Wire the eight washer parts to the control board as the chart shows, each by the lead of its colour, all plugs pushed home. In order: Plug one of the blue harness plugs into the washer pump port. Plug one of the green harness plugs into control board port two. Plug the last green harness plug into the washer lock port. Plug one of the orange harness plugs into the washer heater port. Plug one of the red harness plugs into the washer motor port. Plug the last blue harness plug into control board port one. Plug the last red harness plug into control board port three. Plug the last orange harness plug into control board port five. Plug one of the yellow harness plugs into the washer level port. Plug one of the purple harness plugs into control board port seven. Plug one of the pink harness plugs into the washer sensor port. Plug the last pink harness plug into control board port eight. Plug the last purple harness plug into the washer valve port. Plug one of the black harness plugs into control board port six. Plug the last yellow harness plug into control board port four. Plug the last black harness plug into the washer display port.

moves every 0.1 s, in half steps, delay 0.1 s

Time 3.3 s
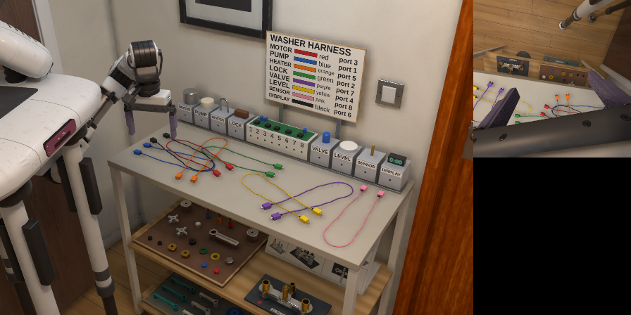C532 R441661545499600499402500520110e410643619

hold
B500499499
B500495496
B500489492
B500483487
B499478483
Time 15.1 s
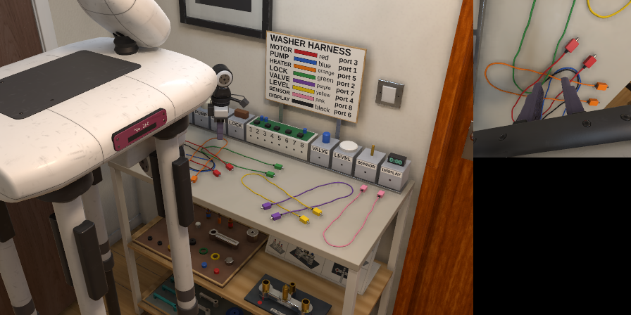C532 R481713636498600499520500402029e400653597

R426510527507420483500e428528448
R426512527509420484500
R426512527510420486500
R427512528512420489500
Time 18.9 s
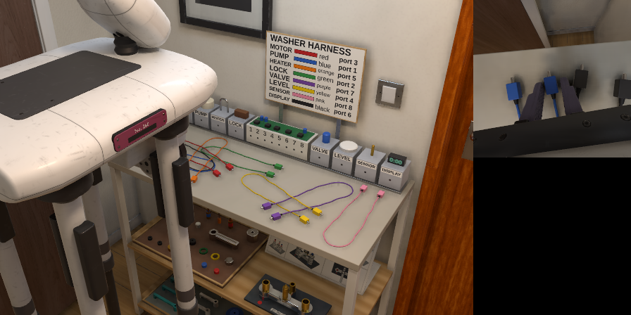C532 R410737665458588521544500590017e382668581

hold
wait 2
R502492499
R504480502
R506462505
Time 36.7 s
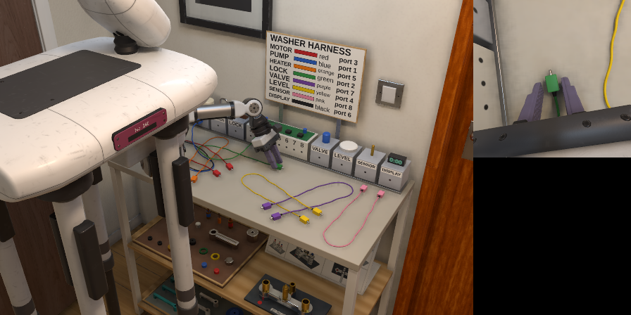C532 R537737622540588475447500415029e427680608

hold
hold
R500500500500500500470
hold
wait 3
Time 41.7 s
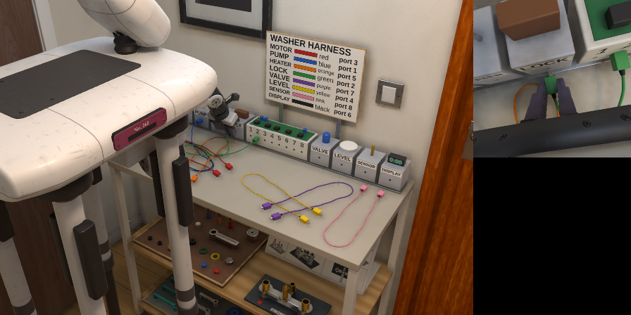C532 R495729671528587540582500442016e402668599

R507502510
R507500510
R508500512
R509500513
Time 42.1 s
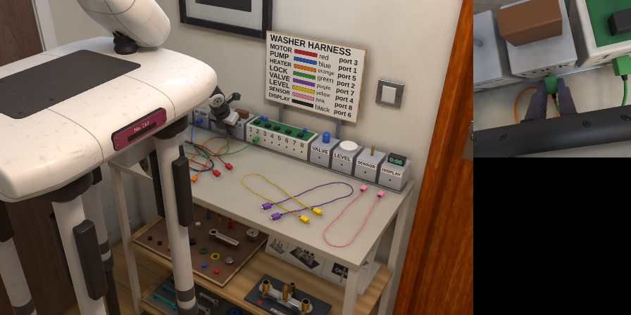C532 R495729673528587540582500443016e404668600

R510502515
R510502515
R509502513
R510502515
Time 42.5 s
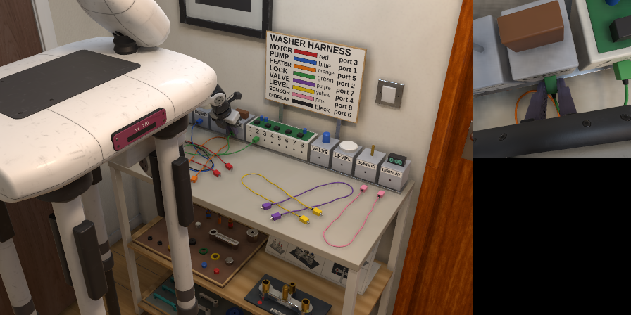C532 R496729674528588539582500443016e405668601

hold
hold
R505502507505500497500
R500500500505500497515
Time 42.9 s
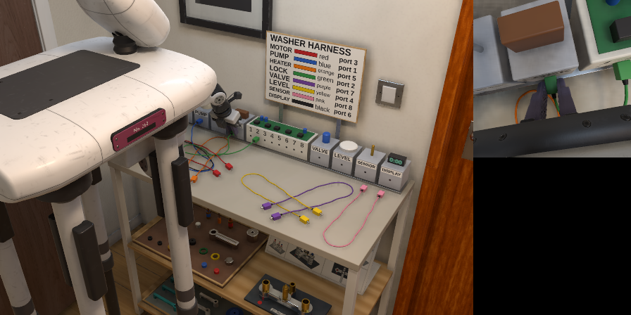C532 R496729674528588539582500443016e405668601

R499500498503500498507
hold
hold
hold
hold
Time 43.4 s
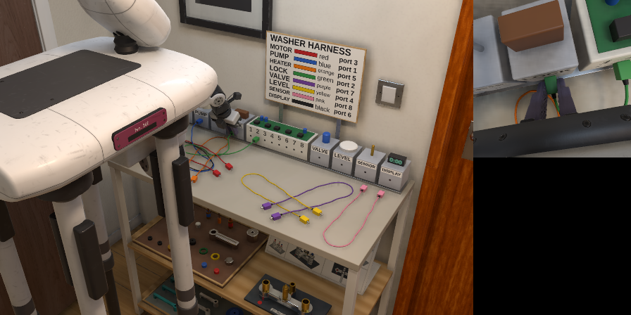C532 R496729674528587540582500443016e404668600

hold
hold
hold
R498496497
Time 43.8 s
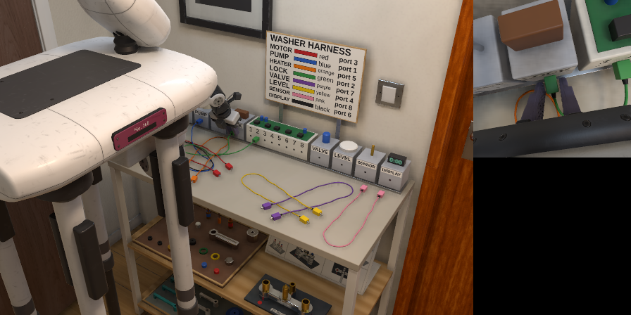C532 R496729674528587541582500443023e404668600

R494488492
R491474487500502500500
R488464482500506500506
R481462472500516500500
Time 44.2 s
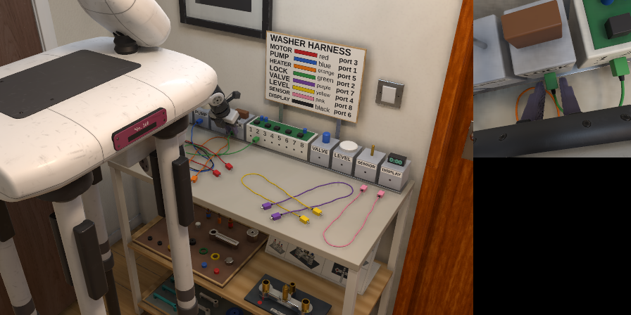C532 R495725672529587540581500442023e401666598

R473466465498530501500
R467478459497548502500
R465488456497564502500
R461496454497574502500
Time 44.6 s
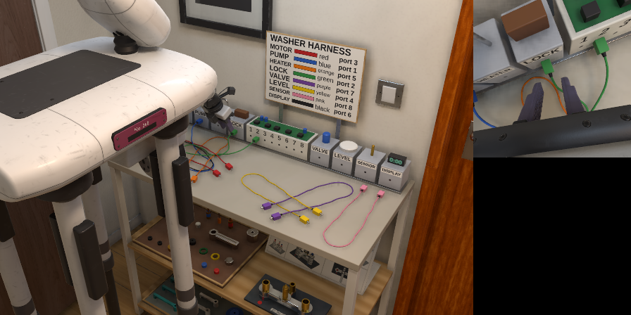C532 R489719664537588531564500423029e393665592

R459500451496580505500e473528475
R459502451496582505500e483528483
R463502450498582504500
R463502453498582504500
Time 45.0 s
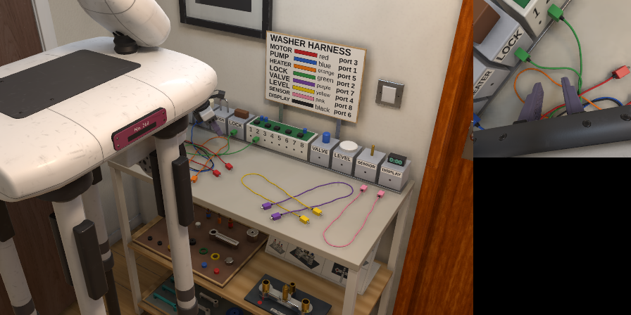C532 R482719655545589510521500402029e389668589

R463502453499582506500
R462502451501582504500
R460504452501582504500
R460504452502580506500
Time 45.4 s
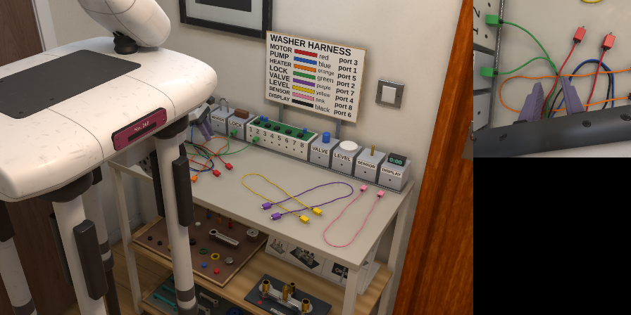C532 R473719644539590482458500409029e388670588

R460504452502580506500
R460502452503582505500
R458502453502582503500
R458502453504582502500
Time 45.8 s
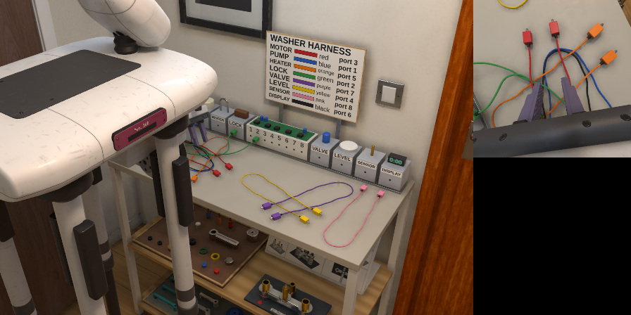C532 R465720634521592467416500446029e389668589

R458504453504580502500e491466494
R460508452504576502500e487456492
R462512456504570502500e488454489
R466520461503558501500e489462488
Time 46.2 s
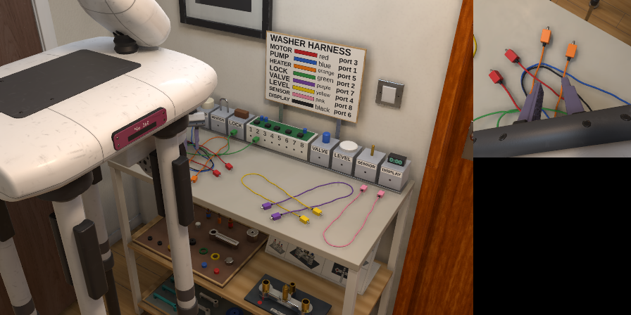C532 R456722624500593464400500499029e386662587

R470520467502544499500e488472486
R479520476500528500500e490492490
R487512485500516500500e493504493
R495508493500508500500
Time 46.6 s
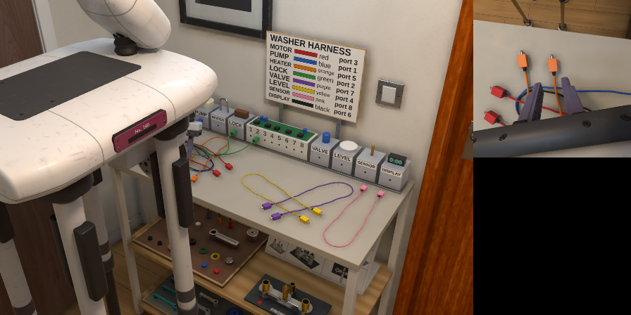C532 R450725618490594466404500527029e384658584

R499504498
hold
R500500500
hold
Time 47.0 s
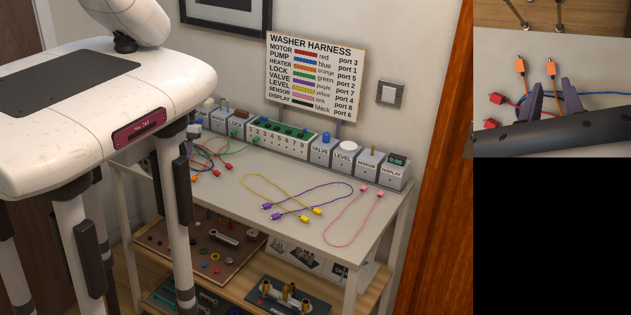C532 R450726618490594466404500529029e384659584

R498506497
R498514494500502500500
R497524485
R495534479500504500500
R494538477500506500500
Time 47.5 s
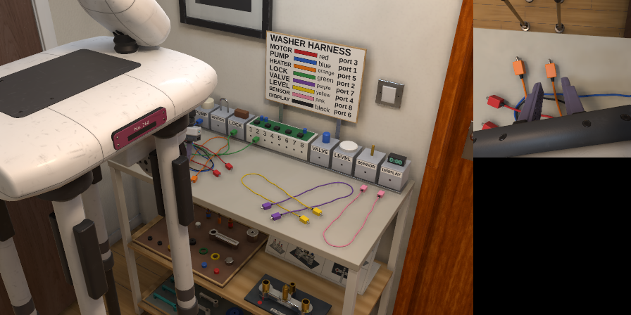C532 R450729616489594467404500530029e383660584

R495538479
R496530483500504500500
R496520491
hold
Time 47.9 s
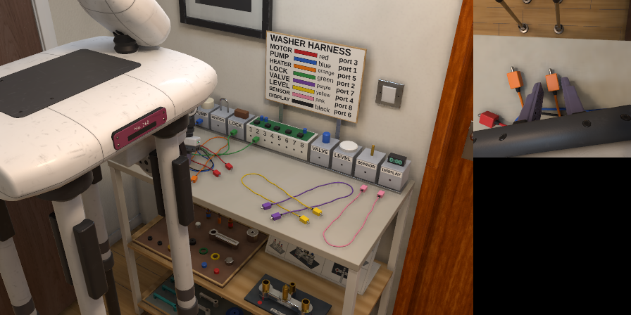C532 R448736612488594467405500533029e382663582

hold
hold
R500500500500500500470
hold
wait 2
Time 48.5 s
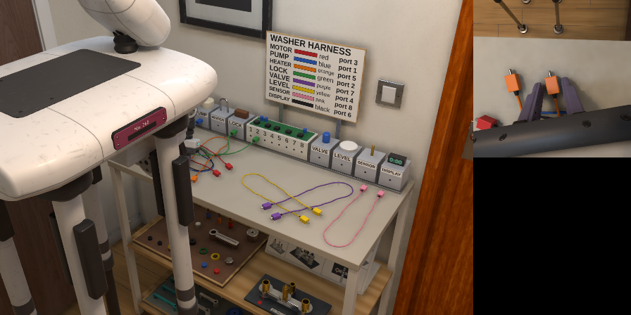C532 R448737611488594467406500533029e382664582

hold
hold
hold
hold
R501490502
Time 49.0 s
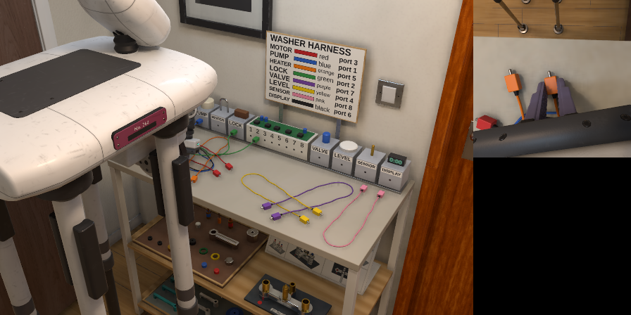C532 R448737611488594467406500533017e382664582

R502478503
R503460505
R504446509500496500500
R508440522500486500500
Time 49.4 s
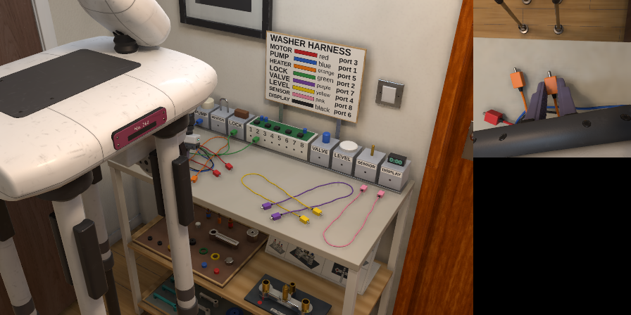C532 R449730613489594467405500532017e382660582

R512446531500472500500
R516464540500454500500
R520480550500438500500
R523492557500426500500
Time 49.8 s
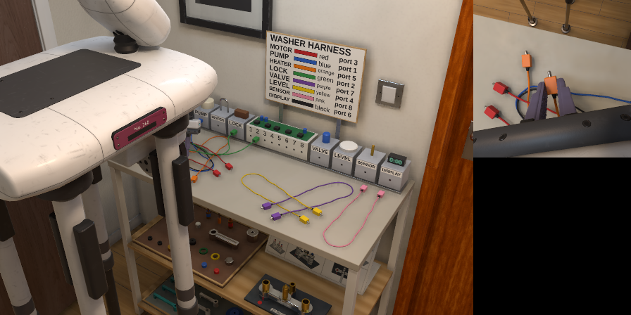C532 R452722620498594465400499503017e384657584

R526496562500422500500
R524496563500422500500
R524496563500420500500
R524498563502420499500
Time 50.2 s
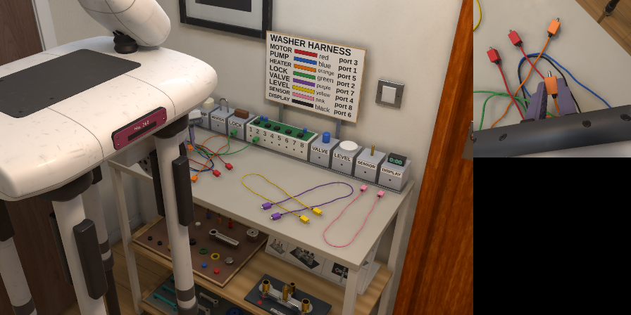C532 R458721633517594469414499450017e386658586

R523500562502420499500
R521500563502420499500
R523498565502420499500
R524498566500420500500
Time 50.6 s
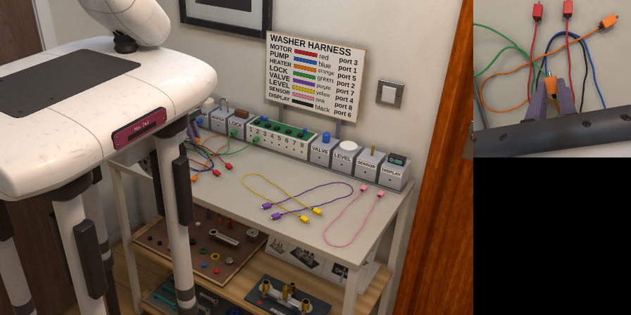C532 R463720646531594483454500411017e386658587

R524500563500420500500
R521498563502420499500
R521496563502420499500
R521496563500420500500
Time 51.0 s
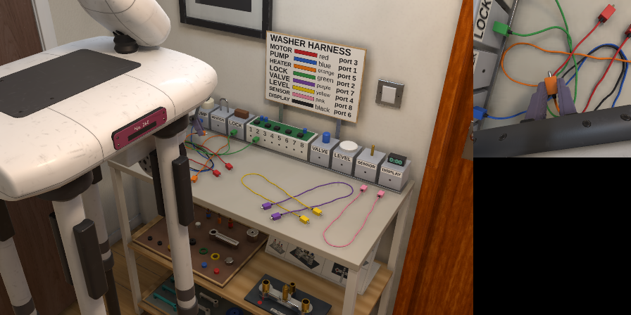C532 R467720660536593503509499400017e389655589

R521498563500420500500
R521500563503422501500
R520504561503424501500
R520514554502434499500
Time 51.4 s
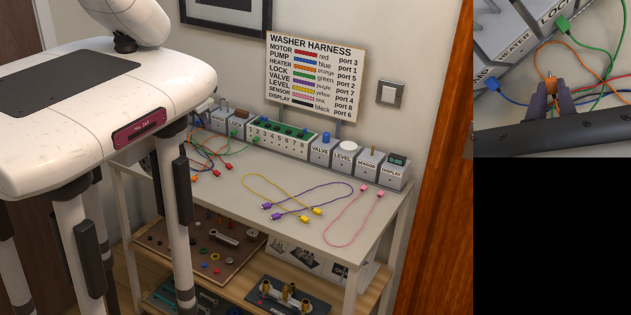C532 R471720672530593519555500416017e394651592

R518524544500446500500
R514532531500462500500
R510534522500476500500
R506530513502488499500
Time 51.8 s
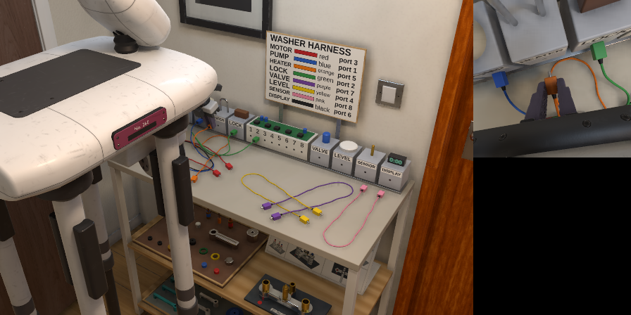C532 R475726681522593528581499441017e403649599

R502520506500494500500
R501510502
hold
hold
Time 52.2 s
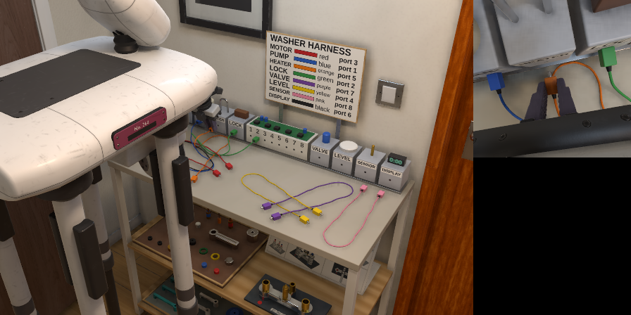C532 R475729681521593529582499443017e404651599

hold
R501498502503500501500
R505500507
R506500508502500499500
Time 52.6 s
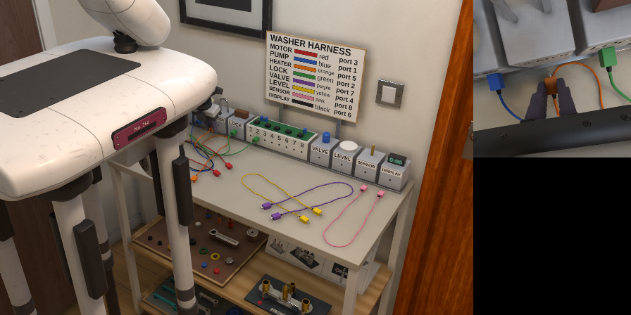C532 R475729682521593530582500443017e404651599

R507502510502500499500
R507500510502498499500
R507500510502498499500
R504500509
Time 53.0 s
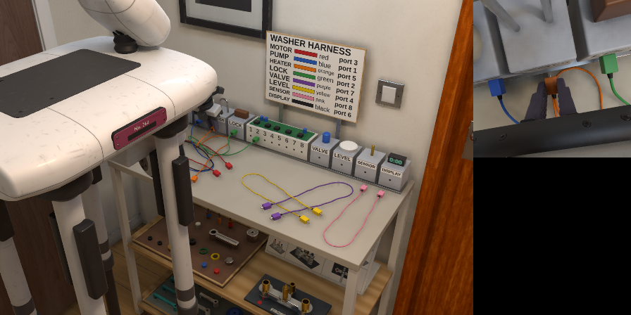C532 R477729684521593531583500444017e405651600

R504500509
R507500510
R508498512
R508498512
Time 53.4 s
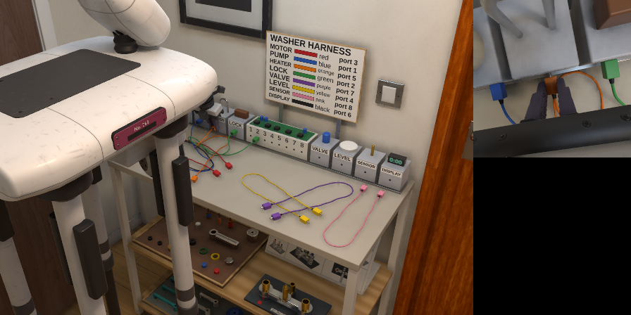C532 R478729685521593530583500444017e407652601

R509500513
R510500515
R511500516
R510498515
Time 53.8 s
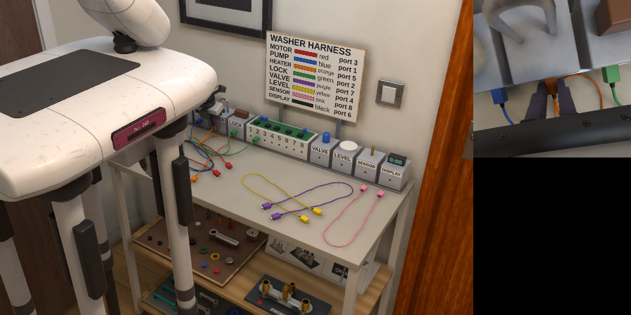C532 R478729686521593530583500444017e408652602

hold
hold
R503498508
R498500501505500497514
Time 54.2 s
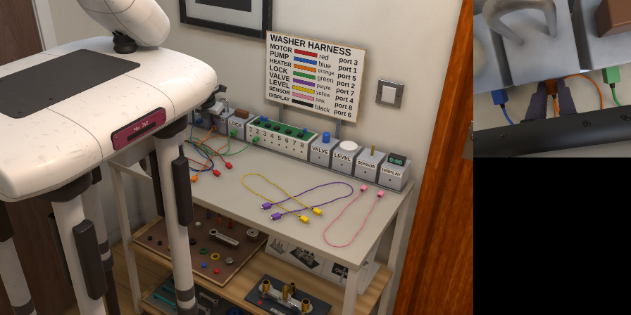C532 R478729686521593529583500444017e409652602

R498498501503500498507
hold
hold
hold
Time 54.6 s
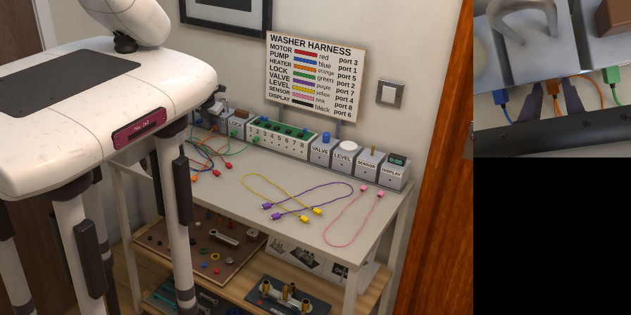C532 R478728687521593531583500444031e408652602

hold
R499500498
R498494497
R494486492
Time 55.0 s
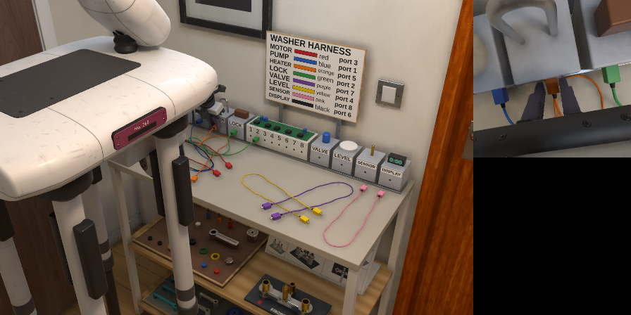C532 R478728686521593531583500444024e408652602

R493476486
R491468477498496501506
R494464460493486505500
R502466443484476509500
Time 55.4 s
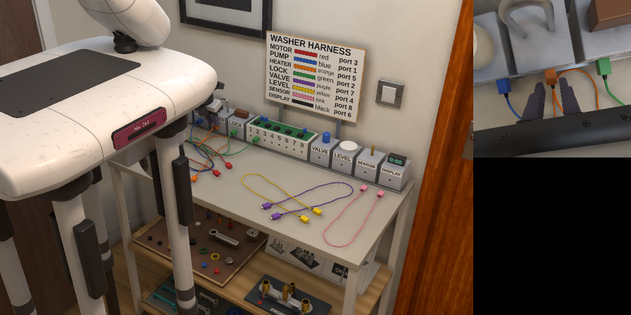C532 R477723683520593531584500445024e405649600

R511478424475462513500
R520490409466450514500
R526500397459440511500e544462511
R530506392455436509500
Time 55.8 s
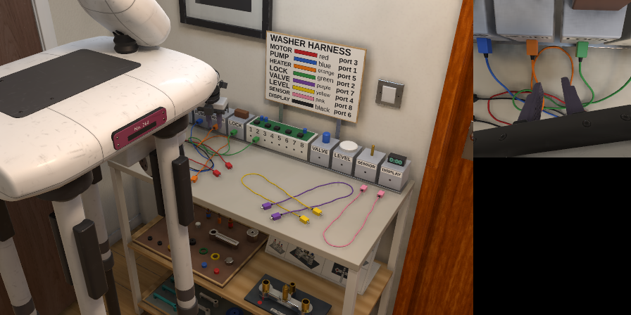C532 R480720664504599513597499477030e410637600

R529508387453434506500
R531506386453436499500
R530508392458442495500
R528514403463448492500
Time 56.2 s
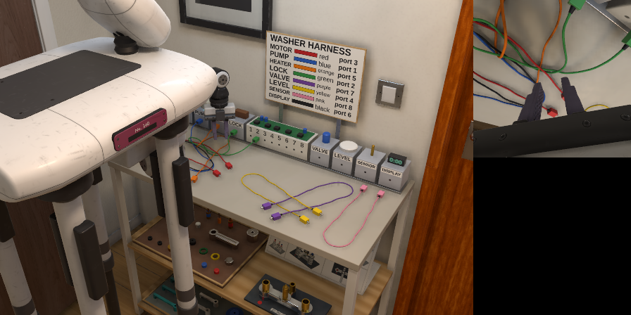C532 R484721644503599487599499517030e413636601

R526520421470460492500
R521524442480472492500
R513520462489484495500
R509514477493492497500
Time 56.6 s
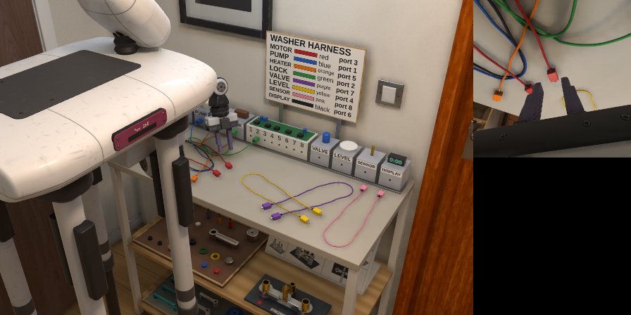C532 R489725630513595472591499541030e410639600

R505506489
hold
hold
R500508500
R502516499500498500500
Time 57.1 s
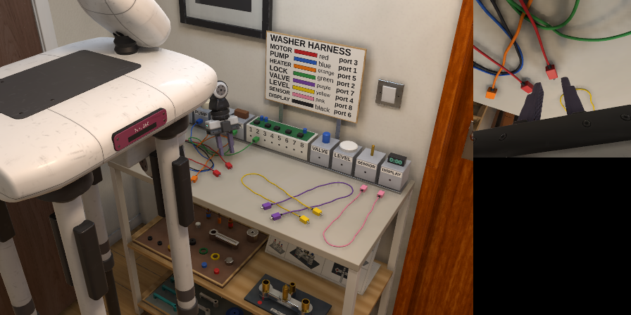C532 R490726627515594470590500543030e409641600

R502526496500496500500
R503534493500496500500
R503540491500494500500
R504542492500494500500
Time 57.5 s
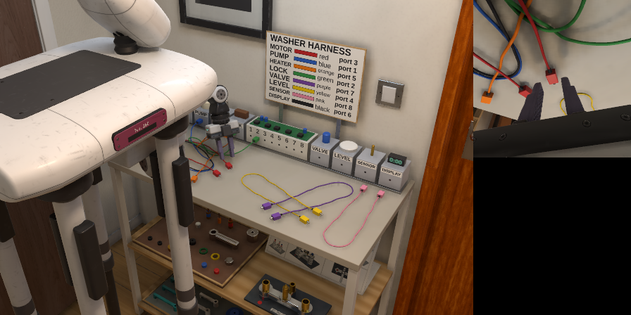C532 R490731627515594470589500545030e409643601

R503532493
R502520496502498499500
R501508497
hold
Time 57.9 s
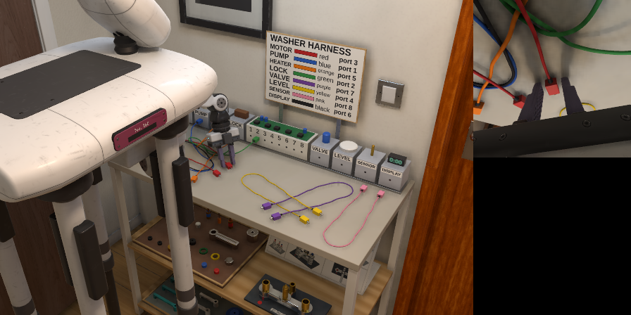C532 R491738625516594471588499548030e409646601

hold
R500500500500500500470
hold
hold
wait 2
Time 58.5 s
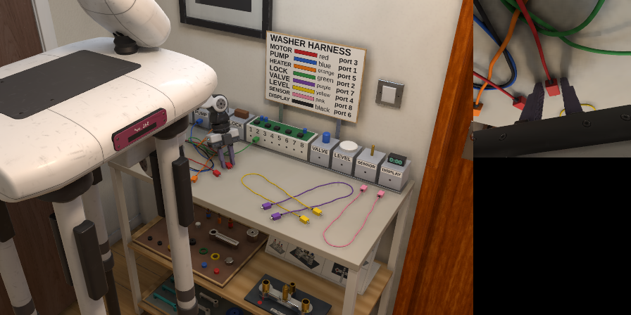C532 R491738625517594471588499548017e409646601

hold
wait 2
R500490500
R498478501
R496460505
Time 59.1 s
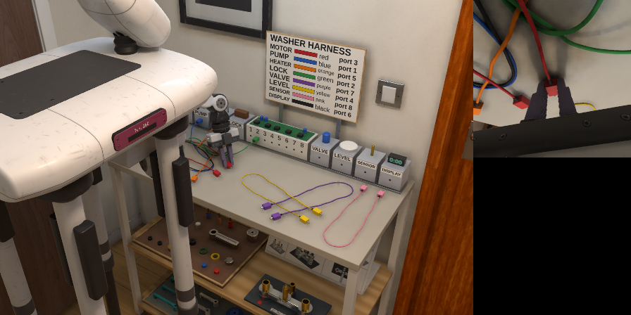C532 R491736625517594471588499548017e409645601

R492446513500498500500
R484440526500488500500
R474444540498478501500
R462460558498462501500
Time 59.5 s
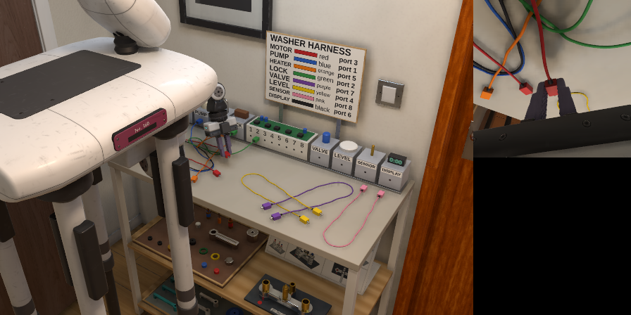C532 R488726629518594472585499553017e407640599

R452476575500448500500
R443490586500436500500
R437496592500430500500
R433500597500428500500
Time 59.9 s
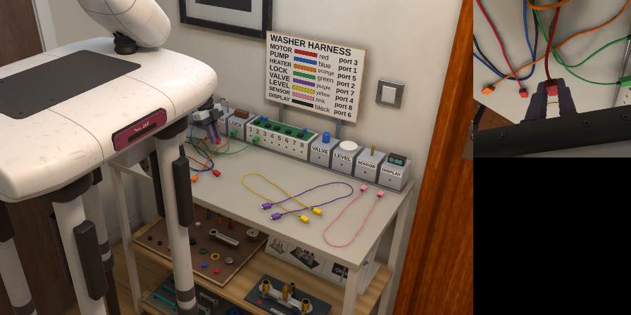C532 R478722644527594480560500580017e403637595

R430498599502426499500
R430500599502426499500
R432500598502428499500
R433500597500428500500e501504502
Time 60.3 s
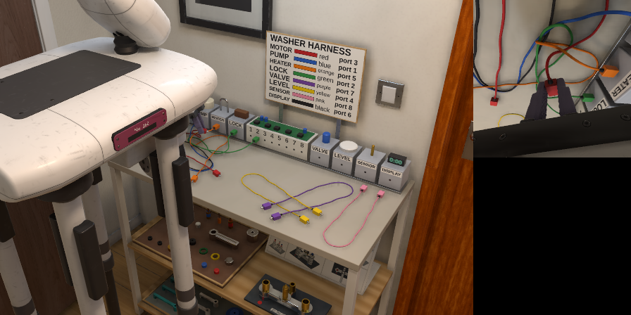C532 R464721664534594496512500599017e399637593

R435498596501428502500e507504507
R436498598501428502500
R437496599503428501500
R438498596502428499500
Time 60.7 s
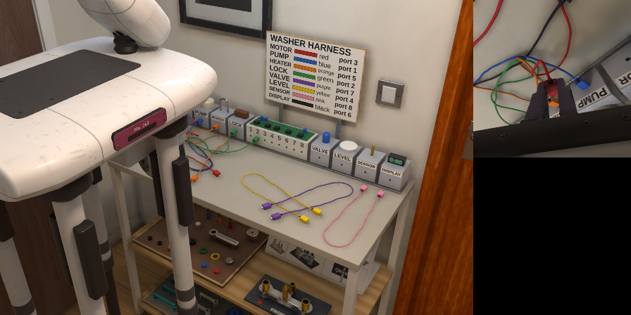C532 R449721686531594515456500590017e402639596

R440502592502432499500
R451512577501442502500
R466522560501454502500
R483530539501470502500
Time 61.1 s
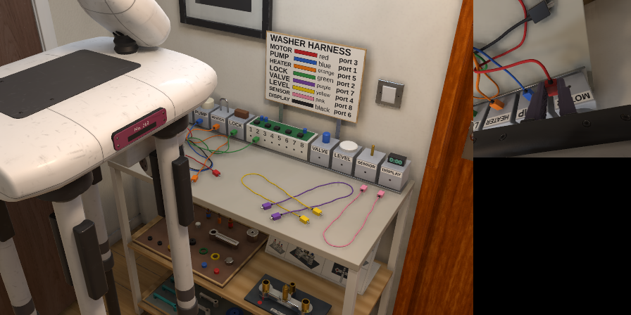C532 R439723702522594527423500564017e409643601

R493534525501482502500
R501532512
R503522505500496500500
hold
